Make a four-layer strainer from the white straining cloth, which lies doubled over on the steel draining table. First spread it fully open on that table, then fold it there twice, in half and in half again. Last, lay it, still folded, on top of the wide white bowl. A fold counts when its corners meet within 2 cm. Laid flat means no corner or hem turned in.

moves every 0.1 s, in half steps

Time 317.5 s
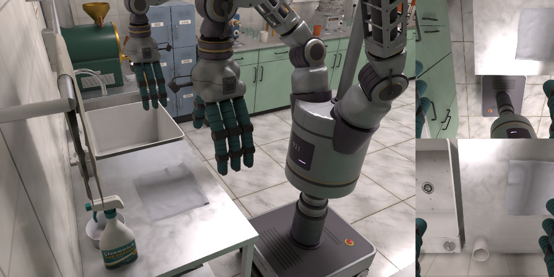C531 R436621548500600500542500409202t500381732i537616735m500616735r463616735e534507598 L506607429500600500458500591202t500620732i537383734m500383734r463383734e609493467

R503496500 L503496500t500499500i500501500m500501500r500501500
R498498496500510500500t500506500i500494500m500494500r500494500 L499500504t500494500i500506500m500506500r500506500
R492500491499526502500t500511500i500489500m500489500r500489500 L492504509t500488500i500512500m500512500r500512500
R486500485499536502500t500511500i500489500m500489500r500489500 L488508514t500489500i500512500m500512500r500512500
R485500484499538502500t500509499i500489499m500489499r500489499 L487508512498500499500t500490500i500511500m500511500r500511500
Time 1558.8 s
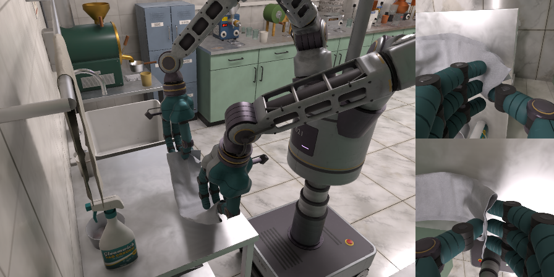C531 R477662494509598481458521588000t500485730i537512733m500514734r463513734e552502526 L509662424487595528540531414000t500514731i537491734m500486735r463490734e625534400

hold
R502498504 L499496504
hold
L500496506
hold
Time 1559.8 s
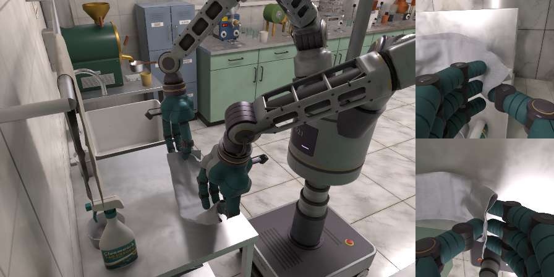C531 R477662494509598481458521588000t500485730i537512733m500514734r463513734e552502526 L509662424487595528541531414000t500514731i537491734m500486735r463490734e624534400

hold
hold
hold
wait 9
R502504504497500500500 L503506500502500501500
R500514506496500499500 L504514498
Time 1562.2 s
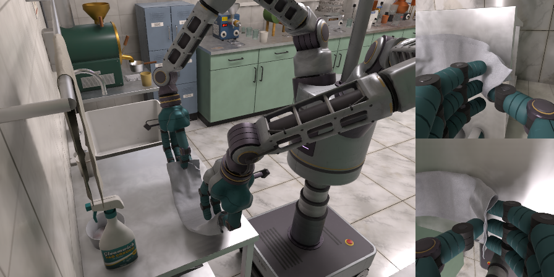C531 R475678499518592465461539583000t500485730i537512733m500514734r463513734e532511539 L510672422486594531540534415000t500514731i537491734m500486735r463490734e625543397

R489534528482502493500 L503506497
R488534529482502493500 L501506498
R489532528482500493500
R491532526482500493500e451554542 L502500501
R493528523484500494500
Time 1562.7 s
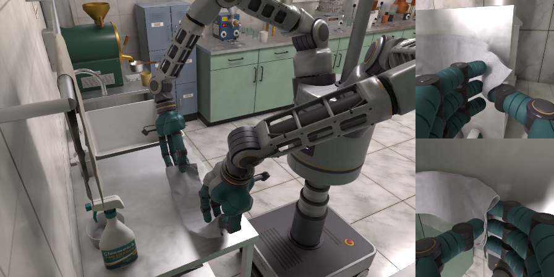C531 R472687505524584452464554576000t500485730i537512733m500514734r463513734e519522552 L510674422486594531540534415000t500514731i537491734m500486735r463490734e625544396

R494526522485502495500
R493524520485502495500
R493524520485502495500
R491524519487502494500
R496524517487500494500
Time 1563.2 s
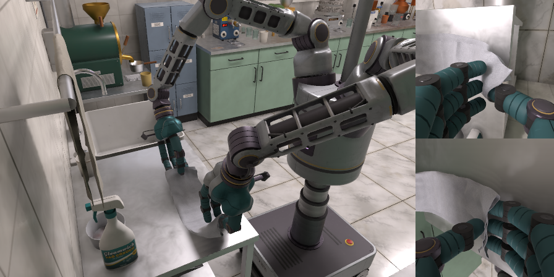C531 R470695509528577442468564569000t500485730i537512733m500514734r463513734e510534562 L510674422486594531540534415000t500514731i537491734m500486735r463490734e625544396

R494522516487500497500
R497520516488502495500
R498510511
R499502507497502500500
hold
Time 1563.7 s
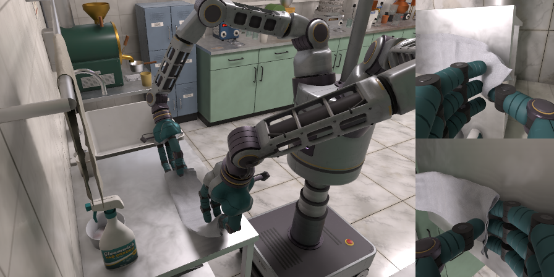C531 R469698511530572437470570565000t500485730i537512733m500514734r463513734e505542568 L510674422486594531540534415000t500514731i537491734m500486735r463490734e625544396

hold
R502496501
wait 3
R502496501t500498500i500503500m500501499r500503500
R502494501t500493502i500508501m500506500r500507501
R500494503t500491502i500509501m500508501r500508501
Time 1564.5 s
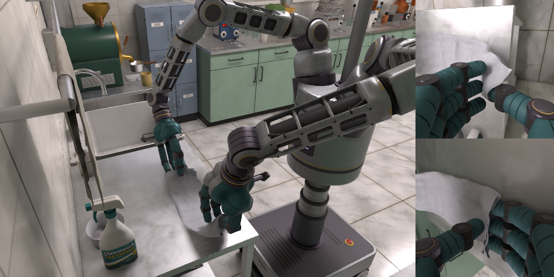C531 R469698511529572437470569565004t500483730i537515734m500515734r463516734e505541568 L510674422486594531540534415000t500514731i537491734m500486735r463490734e625544396

R500494503i500507501m500507501
R500494503i500503500m500503500r500502500
R500494506t500496500i500503500m500503500r500503500
R498494511i500503500
R496496517
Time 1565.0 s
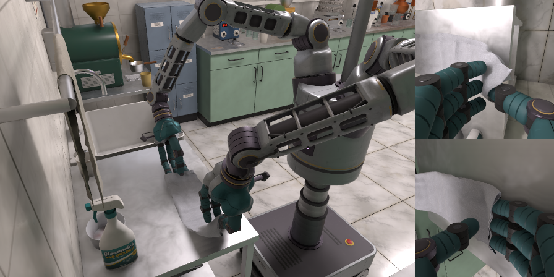C531 R469697512529572437470569565020t500475732i537523734m500523735r463523735e505541569 L510674422486594531540534415000t500514731i537491734m500486735r463490734e625544396

R490496523
R488496529t500499500
R487494534
R487496534e493518508
R487494534t500497500i500502500m500503500r500503500
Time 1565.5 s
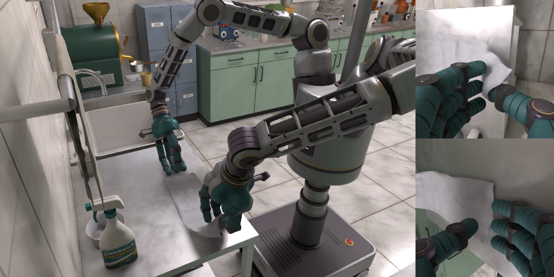C531 R465697519529572437470569565022t500474732i537524735m500523735r463523735e504542572 L510674422486594531540534415000t500514731i537491734m500486735r463490734e625544396

R488492532t500492500i500508500m500509500r500509500
R487488534502500501500t500486500i500513500m500514500r500514500
R488480535506500502500t500486500i500514500m500513500r500513500
R491472535512500505500i500509500m500509500r500509500
R492462533515500507500
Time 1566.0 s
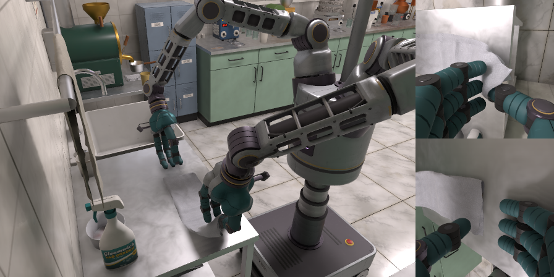C531 R462694528528575440469566568051t500459732i537538735m500538735r463538735e505538574 L510674422486594531540534415000t500514731i537491734m500486735r463490734e625544396

R494454534519498509500
R494448537521498510500
R494442537523498510500
R494440540526498509500e543436453
R496440539526498509500e545442449
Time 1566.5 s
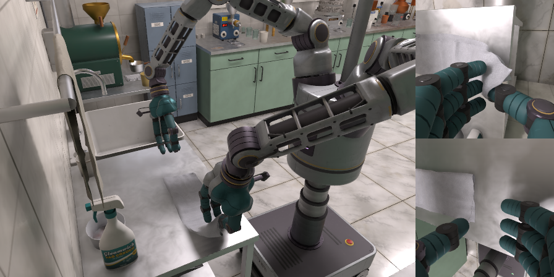C531 R459681538520587455464550579054t500457732i537540735m500540735r463540735e514520568 L510674422486594531540534415000t500514731i537491734m500486735r463490734e625544396

R497460524518498507500e528470461
Re508498478
hold
L500496503
hold
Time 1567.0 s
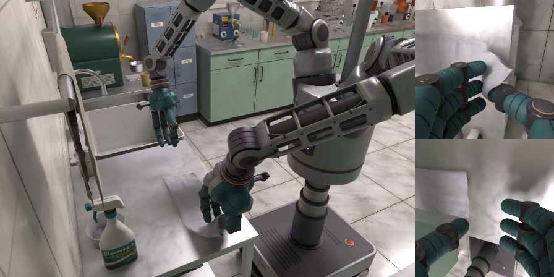C531 R459677541517591462462542582054t500457732i537540735m500540735r463540735e518514564 L510674422486594531540534415000t500514731i537491734m500486735r463490734e625544396

hold
R505496504
hold
hold
hold
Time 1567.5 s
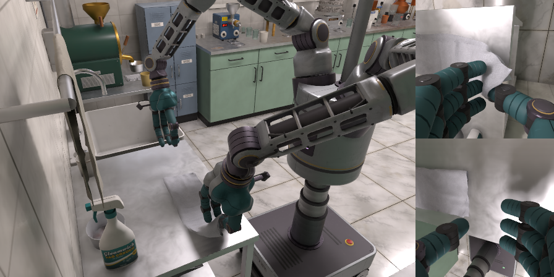C531 R459677541518591462461542582054t500457732i537540735m500540735r463540735e518514564 L510674422486594531540534415000t500514731i537491734m500486735r463490734e625544396

R522502474506498502500t500495500i500506500m500505500r500505500
R543506447513496506500t500489500i500511500m500511500r500511500
R555508431518494510500t500484500i500516500m500516500r500516500
R551508435518494510500t500486500i500513500m500513500r500513500 L503496500
R547512440516494509500
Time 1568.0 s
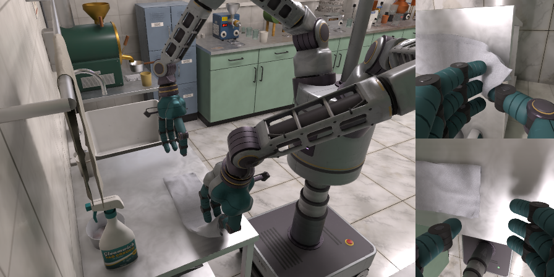C531 R469679528513595473456530585085t500443732i537555735m500556735r463556735e527509551 L511674422486594531540534415000t500514731i537491734m500486735r463490734e625544396

R544514446516494506500
R543516447516494506500e546510416
R542514449515496507500m500501500e548514417
R540516450512496508500e550516421
R538516453512494508500e547520427 L502496504
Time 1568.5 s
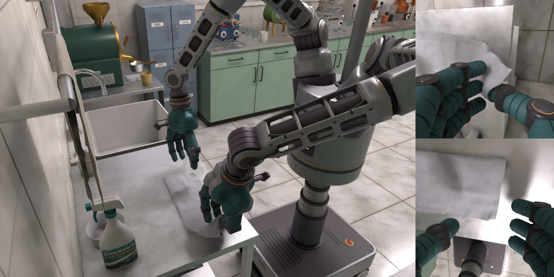C531 R480685514508599485451517586089t500440732i537557735m500557735r463557735e540509532 L511674421486594531540534415000t500514731i537491734m500486735r463490734e625544396

R535518456512494508500
R534520458510494506500
R533522462510494506500
R531522464510494506500
R531522464510494506500
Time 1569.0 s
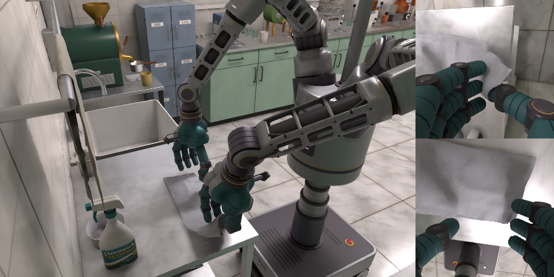C531 R488691503503600496446505584089t500440732i537557735m500557735r463557735e552514516 L510674422486594531540534415000t500514731i537491734m500486735r463490734e625544396

R530524465508492507500 L502496501
R526526467508494507500
R524524473508494507500
R514514483
hold
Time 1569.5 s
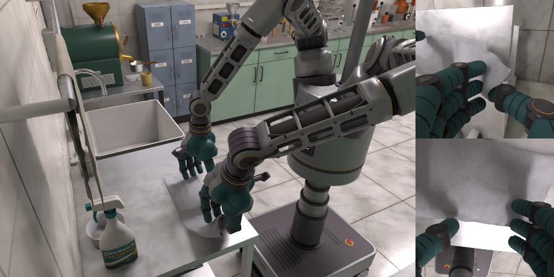C531 R493697496498600503442497582089t500440732i537557735m500557735r463557735e562521504 L511674421486594531540534415000t500514731i537491734m500486735r463490734e625544397

hold
L500496506
R503498503
L502496501
hold
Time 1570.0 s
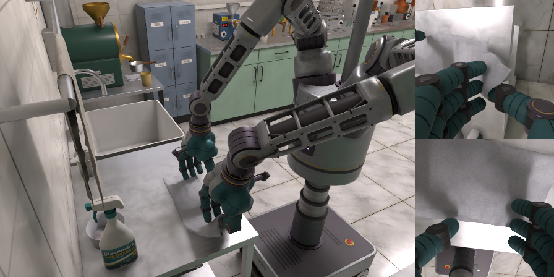C531 R493697496498600502442497582089t500440732i537557735m500557735r463557735e562521505 L511674422486594531540534415000t500514731i537491734m500486735r463490734e625544397

R500500503
R500508503
R500516503
R502516501
R500512503
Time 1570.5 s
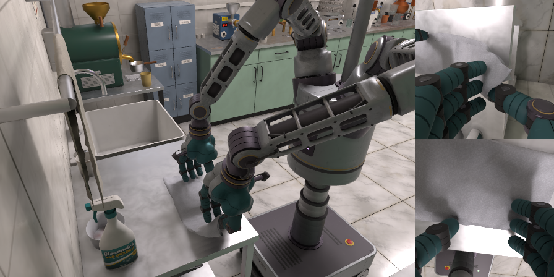C531 R493701496499600502442497582089t500440732i537557735m500557735r463557735e560523504 L510674422486594531540534415000t500514731i537491734m500486735r463490734e625544396

R500510503
R500506503
R500506503
hold
Ri500501500
hold
Rm500501500
Rt500499501i500501500
hold
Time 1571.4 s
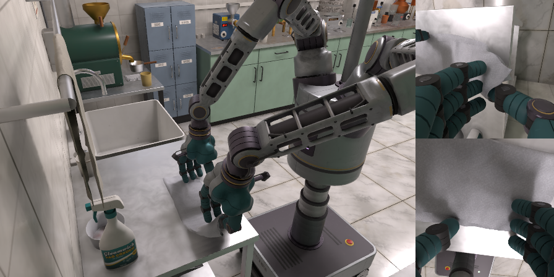C531 R493701496499600501442498582089t500440732i537557734m500558735r463557735e559523505 L511674422486594531540534415000t500514731i537491734m500486735r463490734e625544396

hold
R499506504t500496501i500503500m500503500r500503500
R498506506t500495500i500504500m500504500
R499506507t500493500i500506500m500506500r500504500
R499506507
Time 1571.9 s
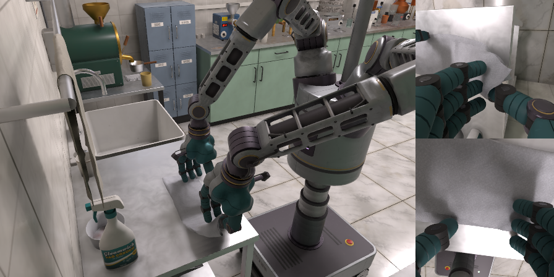C531 R492701496499600501442499582095t500437732i537560734m500560734r463560735e558523506 L511674422486594531540534415000t500514731i537491734m500486735r463490734e625544397

R499504507t500493500i500507500m500507500r500504500
R499504507t500493500
R499504507t500491500i500508500m500508500r500505500
R499504507
R499504507t500491501i500508501m500507500r500504500
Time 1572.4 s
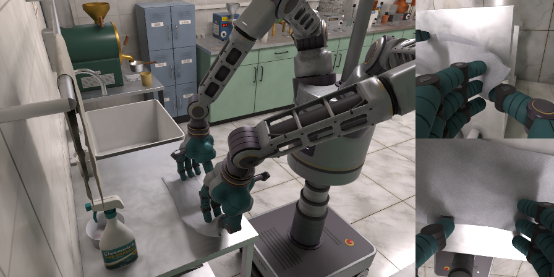C531 R492701497499600501442498582109t500431731i537568734m500568734r463565735e557523506 L511674422486594531540534415000t500514731i537491734m500486735r463490734e625544396

Rt500492501
R502504504
R502504504t500497500i500503500r500499500
Rt500504500i500499500m500498501r500498500
Rt500508500i500496500m500495501r500496500
Rm500495500
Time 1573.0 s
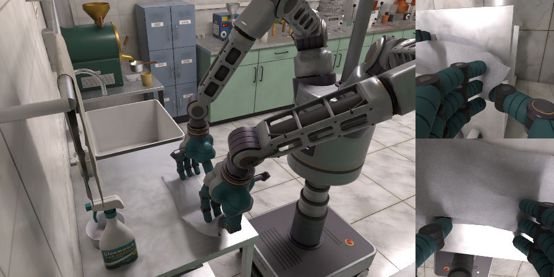C531 R491701498499600501442498582115t500428732i537570735m500571735r463565735e557523506 L511674422486594531540534415000t500514731i537491734m500486735r463490734e625544396

Rt500507500i500497500
Ri500497500m500496500r500497500
hold
Rm500497500
Rt500502500i500498500
R502498504e512516484
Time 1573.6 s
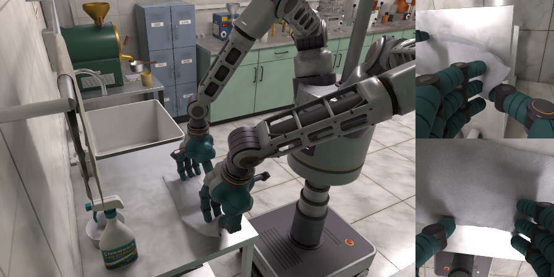C531 R491701498499600501442498582104t500433732i537566735m500566734r463561735e557523506 L511674422486594531540534415000t500514731i537491734m500486735r463490734e625544396

R502490504t500501500i500499500m500499500r500502500e516510485
R502480504t500498500i500501500r500504500e515502489
R502470504i500501500m500501500e514494493
R502468504e511492496
R502470504e508492499
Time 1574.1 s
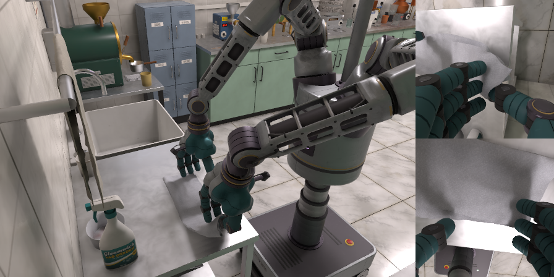C531 R492696498498600502442498582105t500432732i537565735m500566734r463565735e561520505 L511674422486594531540534415000t500514731i537491734m500486735r463490734e625544396

R494470510498500499500
R487468521497502497500
R479470537494502495500
R472468550492502493500
R464468566489504491500
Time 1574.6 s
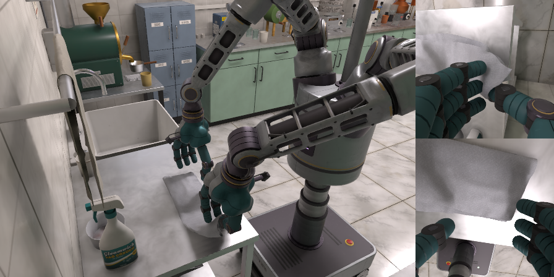C531 R487688506501600497443503582106t500432732i537566735m500566734r463565735e555513513 L510674422486594531540534415000t500514731i537491734m500486735r463490734e625544396

R457468574485504490500
R449468586482504490500
R444466595482506487500e416490600
R442468598482506487500
R440470599482506487500
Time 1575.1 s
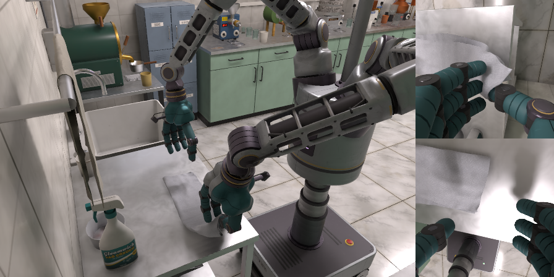C531 R473680528511598482448520583106t500432732i537566735m500566734r463565735e536507539 L510674422486594531540534415000t500514731i537491734m500486735r463490734e625544396

R442472601481506489500
R441472602481506489500
R453478581485504490500
R477488541
R499496507
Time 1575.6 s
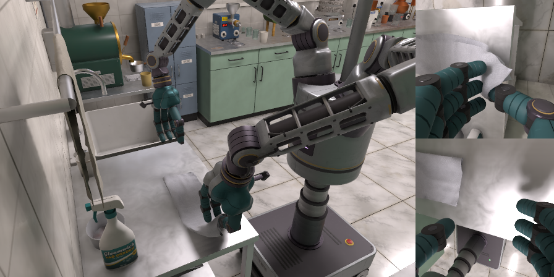C531 R462675546518594470453535581106t500432732i537566735m500566734r463565735e521510562 L510674422486594531540534415000t500514731i537491734m500486735r463490734e625544396

Re501508487 L504498498
hold
R502498501 L502496501
hold
hold
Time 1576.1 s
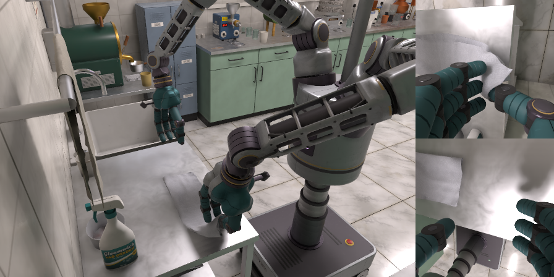C531 R462676546517594471453534581106t500432732i537566735m500566734r463565735e522510561 L510674422486594531540534415000t500514731i537491734m500486735r463490734e625544396

hold
hold
hold
R513490530502488504500 L498482514
R527482560505476507500 L493468526
R534476577506472508500 L490460533
